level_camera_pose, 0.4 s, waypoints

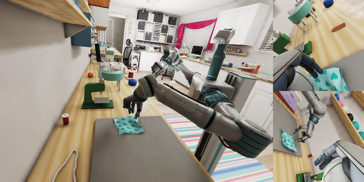R 141 212 809, -56 82 -6, -42 -35 -83, 30, tips 15 25 122, 24 70 123, 6 70 123, -8 31 79, -18 32 70. L 25 344 538, 0 100 -1, 49 -1 -87, 35, tips 15 -23 122, 24 -73 123, 6 -72 123, -9 -31 79, -18 -33 70. Camera 431, 4 37 93, 99 -11 0
R535553452444582494458465417030t500500500i500500500m500500500r500500500l500500500 L506586385500600499549499413035t500500500i500500500m500500500r500500500l500500500

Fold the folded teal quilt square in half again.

Rt500501500l500500501 L509596389501600499535499406035m500499500r500500499l500500501
